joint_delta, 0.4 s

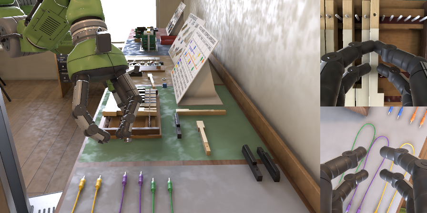R joints 60 -28 91 57 135 109 -108, 286 -652 260, 9 -52 -85, -99 -17 0, 17, tips 19 -16 147, 18 16 146, -18 16 146, -18 -16 147. L joints -54 -18 62 55 137 96 -80, 406 -152 64, 37 -11 -92, -27 -96 0, 0, tips 18 5 145, 18 -4 145, -18 -10 146, -18 12 146. Torso joints 760. Base. Camera 250 -1051 486, 25 87 -42, 96 -28 0

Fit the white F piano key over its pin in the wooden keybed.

R500500500500500500500501t500500500i500500500m500500500r500500500 L500501499499501499501511t500511502i500489501m500494500r500504500
